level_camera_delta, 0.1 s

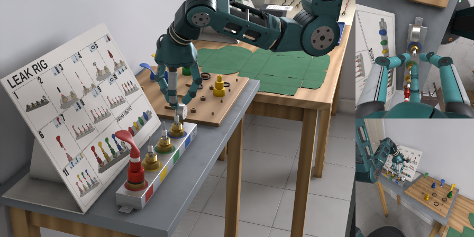R -5 496 1140, 1 100 2, 76 1 -65, 24, tips 0 -21 152, 18 10 152, -17 10 152. Base. Camera 605, 0 43 90, 100 0 0

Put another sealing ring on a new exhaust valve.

R500493500497502500501t500500500i500500500m500500500 B500500500
